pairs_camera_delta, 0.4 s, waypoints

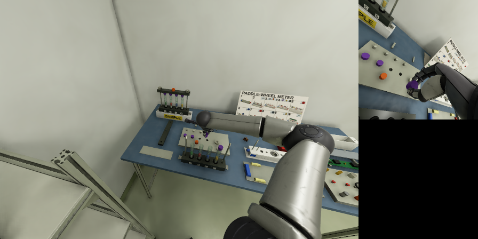R 152 78 671, 0 76 65, 60 -52 61, 16, tips 13 22 104, 20 52 105, 5 51 105, -9 36 48. Base. Head -24 40. Camera 1508, 0 -77 -64

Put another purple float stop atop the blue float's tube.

position x=+8 y=+20 z=-79 rotation rx=-0.2 ry=-11.7 rz=-9.9 grip=-15 thumb thumb_x=+0 thumb_y=+8 thumb_z=-2 index index_x=+0 index_y=-2 index_z=-1 middle middle_x=+0 middle_y=-5 middle_z=-2 ring ring_x=+0 ring_y=+0 ring_z=+0 | base forward=+0 left=+0 turn_left=+0.0
